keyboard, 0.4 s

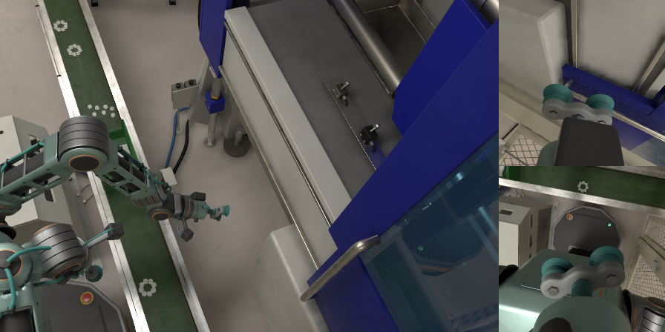R -196 936 259, 4 99 16, 74 8 -67, 40. L 90 1263 512, 91 41 8, 41 -91 -4, 40. Camera 1723, 12 88 47, 99 -13 0

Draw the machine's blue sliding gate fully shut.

L> d59 r45 s59 k2 e4 l7
